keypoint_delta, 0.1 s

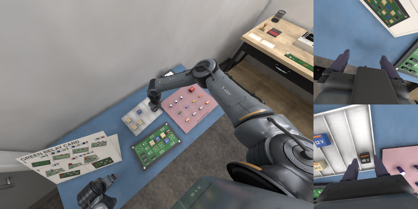R -10 830 370, 0 100 0, 72 0 69, 46. L -268 778 -124, 0 100 0, 68 0 74, 94. Base. Camera 1738, 0 90 43, 100 0 0

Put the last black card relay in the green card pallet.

R500500500497500497503500503 L500500500 B500500500
